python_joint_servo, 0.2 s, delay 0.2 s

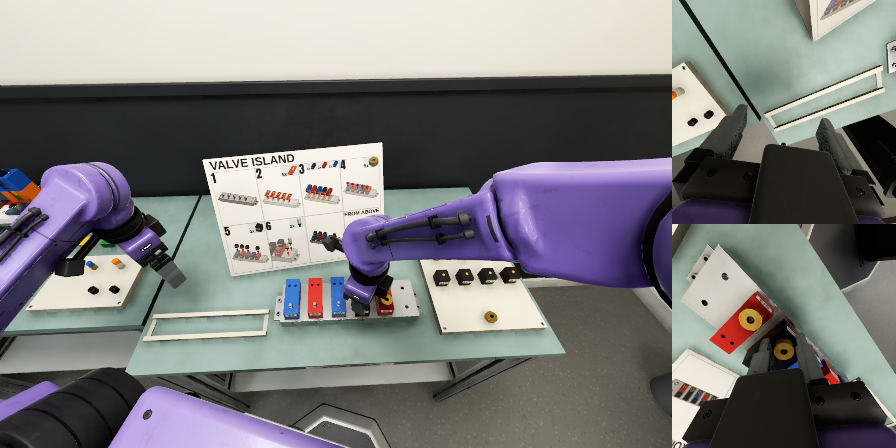R joints 150 -15 39 110 -1 -45 168, 375 24 81, 0 0 -100, -97 26 0, 31. L joints 134 114 63 132 -34 -147 62, 311 437 148, 0 0 -100, -32 -95 0, 92. Torso joints 711. Base. Head 14 49. Camera 126 20 605, 64 16 -75, 25 -97 0
right.servo_j([2.623, -0.268, 0.687, 1.921, -0.022, -0.781, 2.931])
right.gripper.move(0.031)
left.servo_j([2.347, 1.995, 1.106, 2.304, -0.585, -2.569, 1.084])
left.gripper.move(0.092)
torso.move(0.711)
base.move(0.000, 0.000, 0.000)
head.move(0.249, 0.848)

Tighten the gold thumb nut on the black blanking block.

right.servo_j([2.520, -0.154, 0.750, 1.927, -0.278, -0.826, 2.526])
left.servo_j([2.351, 1.997, 1.099, 2.305, -0.593, -2.565, 1.081])
torso.move(0.713)
